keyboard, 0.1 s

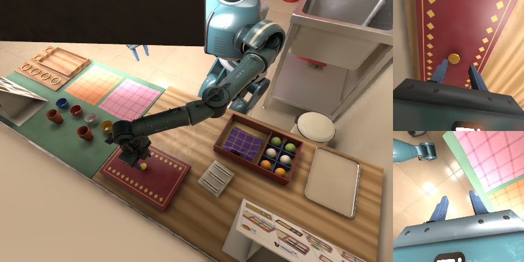R -326 675 912, 0 100 1, -77 1 -64, 50. L -241 704 312, 1 100 0, 48 -1 87, 50. Base. Camera 785, -4 85 53, 100 5 0

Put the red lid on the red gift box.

-
